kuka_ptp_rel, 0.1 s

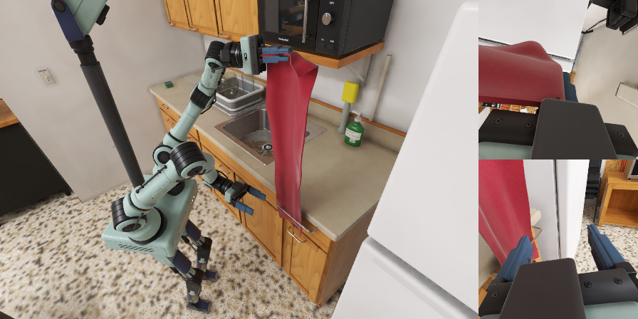R joints -30 51 13 127 -118 102 148, 414 -28 978, 89 -43 -13, -41 -90 14, 85. L joints 14 34 96 67 75 -47 -46, 513 12 1519, 91 -39 9, -5 11 99, 8. Torso joints 336. Camera 510 -637 1706, -18 76 -63, 98 15 -10

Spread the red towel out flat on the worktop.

R: PTP_REL {A1 -1.01, A2 3.23, A3 -0.34, A4 -3.36, A5 -1.38, A6 0.69, A7 1.10}
L: GRIP(0.1)
